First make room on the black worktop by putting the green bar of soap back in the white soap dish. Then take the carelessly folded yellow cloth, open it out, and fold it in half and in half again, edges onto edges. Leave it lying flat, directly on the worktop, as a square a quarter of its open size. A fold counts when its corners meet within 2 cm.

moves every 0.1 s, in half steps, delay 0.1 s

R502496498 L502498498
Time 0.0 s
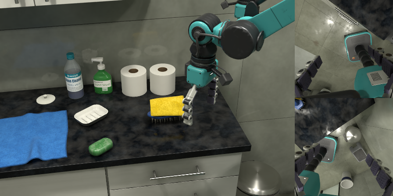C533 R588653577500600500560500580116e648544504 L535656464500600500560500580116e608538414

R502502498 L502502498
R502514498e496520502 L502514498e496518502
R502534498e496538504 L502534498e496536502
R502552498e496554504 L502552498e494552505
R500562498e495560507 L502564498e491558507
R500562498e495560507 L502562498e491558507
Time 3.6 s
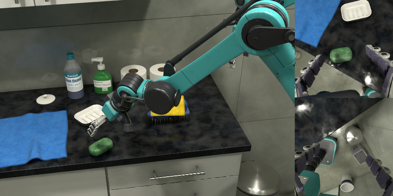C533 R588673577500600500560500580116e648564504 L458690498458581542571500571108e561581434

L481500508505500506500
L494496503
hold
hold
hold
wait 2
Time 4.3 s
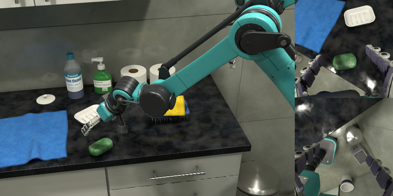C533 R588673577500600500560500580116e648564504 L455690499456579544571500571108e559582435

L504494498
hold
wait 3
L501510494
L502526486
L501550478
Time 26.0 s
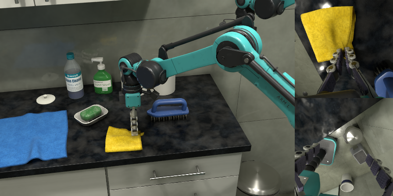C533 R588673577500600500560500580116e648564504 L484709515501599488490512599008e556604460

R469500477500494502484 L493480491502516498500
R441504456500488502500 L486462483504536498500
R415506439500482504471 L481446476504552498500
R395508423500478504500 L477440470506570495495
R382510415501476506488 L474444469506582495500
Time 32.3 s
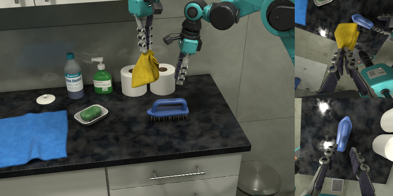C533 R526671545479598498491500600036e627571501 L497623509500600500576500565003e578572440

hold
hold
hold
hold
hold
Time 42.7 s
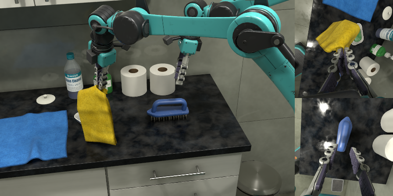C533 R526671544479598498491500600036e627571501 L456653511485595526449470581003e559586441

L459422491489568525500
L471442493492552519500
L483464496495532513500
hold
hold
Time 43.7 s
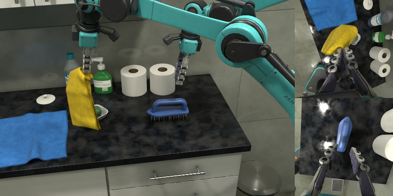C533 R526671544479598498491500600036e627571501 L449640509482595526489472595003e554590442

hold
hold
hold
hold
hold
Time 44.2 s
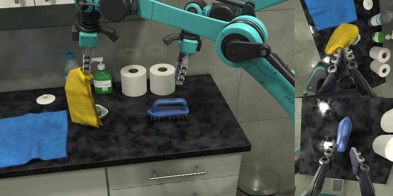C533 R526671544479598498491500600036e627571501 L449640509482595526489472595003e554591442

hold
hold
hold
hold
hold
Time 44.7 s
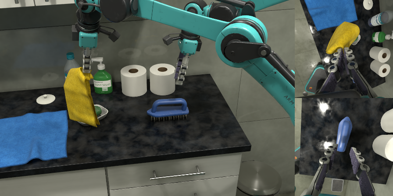C533 R526671544479598498491500600036e627571501 L449640509482595526489472595003e554591442

hold
hold
hold
hold
hold
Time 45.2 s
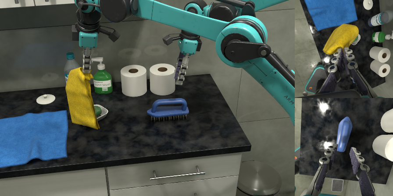C533 R526671544479598498491500600036e627571501 L449640509482595526489472595003e554591442

hold
hold
hold
hold
hold
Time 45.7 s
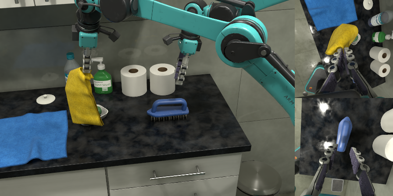C533 R526671544479598498491500600036e627571501 L449640509482595526489472595003e554591442

hold
hold
hold
hold
hold
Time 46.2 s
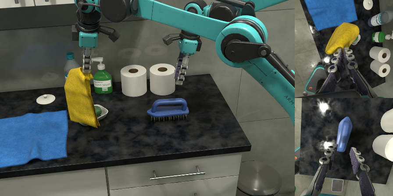C533 R526671544479598498491500600036e627571501 L449640509482595526489472595003e554591442

hold
hold
hold
hold
hold
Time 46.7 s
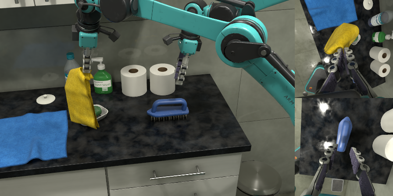C533 R526671544479598498491500600036e627571501 L449640509482595526489472595003e554591442

hold
hold
hold
hold
hold
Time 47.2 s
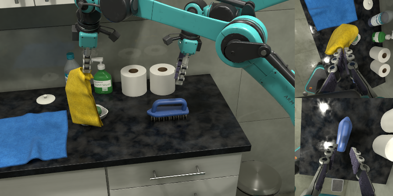C533 R526671544479598498491500600036e627571501 L449640509482595526489472595003e554591442

hold
hold
hold
hold
hold
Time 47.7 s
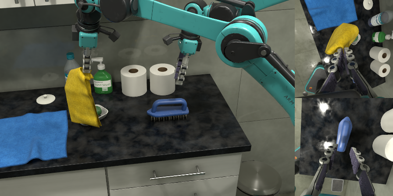C533 R526671544479598498491500600036e627571501 L449640509482595526489472595003e554591442

hold
hold
hold
hold
hold
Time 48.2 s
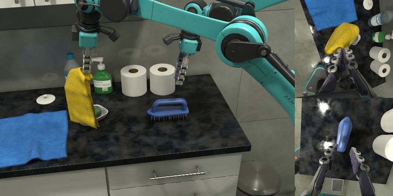C533 R526671544479598498491500600036e627571501 L449640509482595526489472595003e554591442

hold
hold
hold
hold
hold
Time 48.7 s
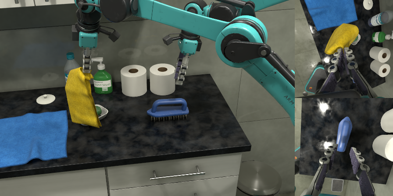C533 R526671544479598498491500600036e627571501 L449640509482595526489472595003e554591442

hold
hold
hold
hold
hold
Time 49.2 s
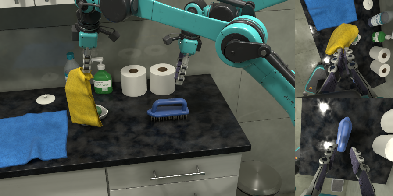C533 R526671544479598498491500600036e627571501 L449640509482595526489472595003e554591442

hold
hold
hold
hold
hold
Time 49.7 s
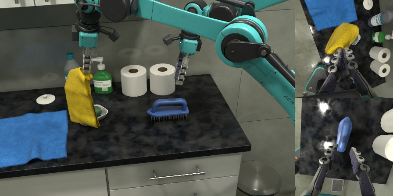C533 R526671544479598498491500600036e627571501 L449640509482595526489472595003e554591442

hold
hold
hold
hold
hold
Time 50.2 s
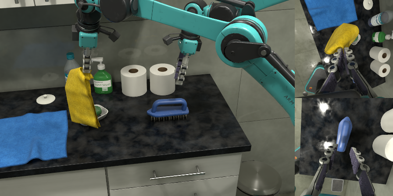C533 R526671544479598498491500600036e627571501 L449640509482595526489472595003e554591442

hold
hold
hold
hold
hold
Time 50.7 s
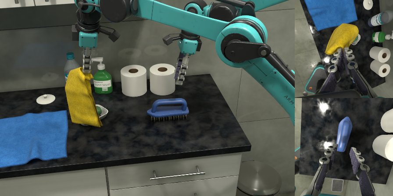C533 R526671544479598498491500600036e627571501 L449640509482595526489472595003e554591442

hold
hold
hold
hold
hold
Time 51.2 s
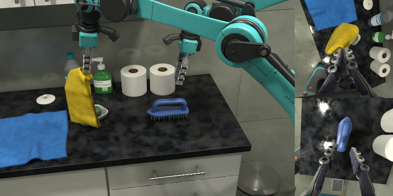C533 R526671544479598498491500600036e627571501 L449640509482595526489472595003e554591442

hold
hold
hold
hold
hold
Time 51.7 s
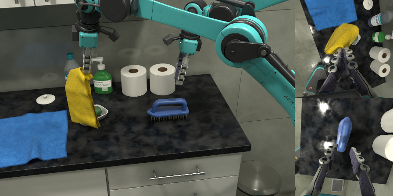C533 R526671544479598498491500600036e627571501 L449640509482595526489472595003e554591442

hold
hold
hold
hold
hold
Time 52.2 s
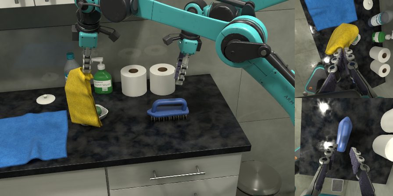C533 R526671544479598498491500600036e627571501 L449640509482595526489472595003e554591442

hold
hold
R507496493500510500492 L504508500496502502500
R512498483500522500474 L506522501494502503500
R522498465500542502500 L514546502491500505500
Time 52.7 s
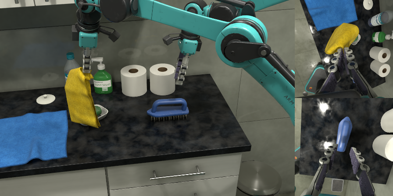C533 R526671544479598498493500600028e628570500 L449641509482595525489472596003e555590442

R531500450496560502482 L523566503489500507500
R538502441491574505500 L538584500489500507500
R541504439483580508500 L554592498489500507500
R542510441475578513500 L572596492
R540514443470574516500 L585596488
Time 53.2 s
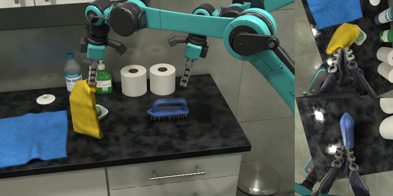C533 R532672535477597503534506594000e635566494 L454655510477596519490478597003e562584441

R537516450470566520500 L595596485
R533518454472558519500 L599596485
R529518458476552521500 L601596484
R528520463480548518500 L599596485
R526520465482546518500 L599594485
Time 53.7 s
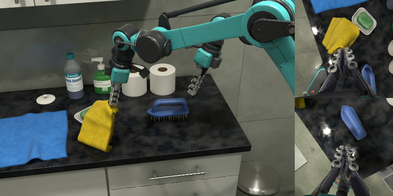C533 R538676525465594497567527569000e642563491 L472675507476595518490479597003e570577440

R524522465482544516500 L597590485
R524522465481542512500 L591586486
R522524465481540506500 L585580486
R520526465480540500500 L579576487
R520526465477540495500 L575572487
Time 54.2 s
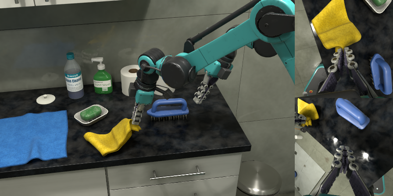C533 R543680519456590497580541543000e645562489 L490693505477596518490479597003e573576441

R520526467477538493500 L571568488
R519524470479536492500 L567562488
R515520476483530494500 L555548490
R512514481487522495500 L541534491
R509506489 L526520495
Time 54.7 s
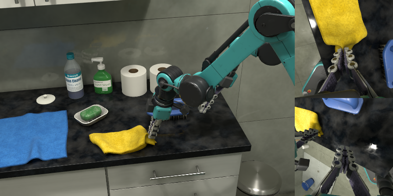C533 R546686513459591496590541517000e643562489 L502706503477596518490479597003e573577445

hold
R504498498
hold
hold
L502496500500500500533
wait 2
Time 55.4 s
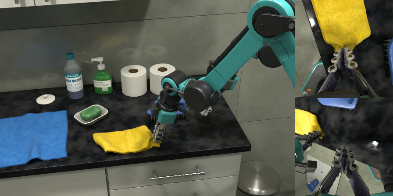C533 R546686512460591495590541512000e642562489 L504708503477596518490480597003e572578445

hold
hold
hold
hold
hold
L502494498
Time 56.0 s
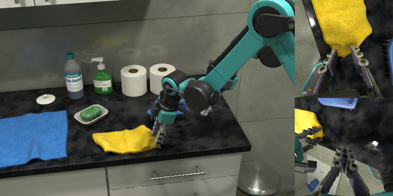C533 R546686512460591495590541512000e642562489 L504708503477596518490480597036e572578445

L502482498
L502466498498506500497
L502456498492526501500
L504454496482554502496
L503462494474586501500
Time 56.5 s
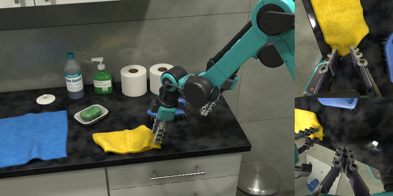C533 R546686512460591495590541512000e642562489 L504703503479596517500483599032e575575443

L505474493468612500500
L505482491466628498500
L507486491467636496500
L507488489471640491500
L507488489475638489500
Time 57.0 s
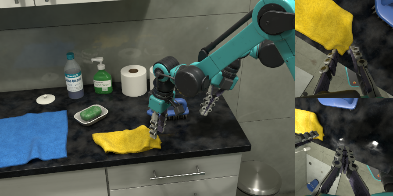C533 R546686512460591495590541512000e642562489 L505699501491599508572501569032e574576443

L505490491479622488500
L505492493485598490500
L504492496491562493500
L504494498496534496500
hold
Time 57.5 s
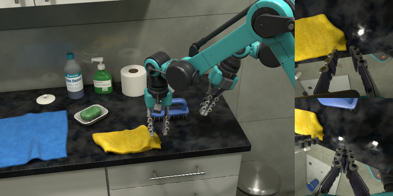C533 R546686512460591495590541512000e643562489 L506698500500600500599500514032e572578445

hold
hold
hold
L489508491500508504507
L478518484499516506514
L471534479499520508500
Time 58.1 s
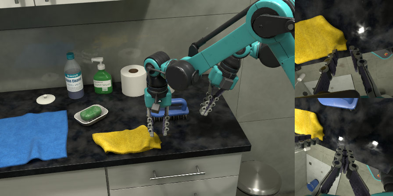C533 R547686512460591495590541512000e642562489 L505699499499600500600501509045e571579445

L475542479499520508500
L492544485501514506500
L511540491
L530528497500504502500
L540518499
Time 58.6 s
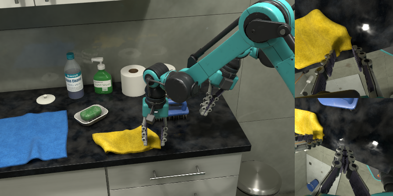C533 R546686512460591495590541512000e643562489 L503707496495600500600505500046e568581446

L542512499
L538510498
L526512499
L514514498
L506510499
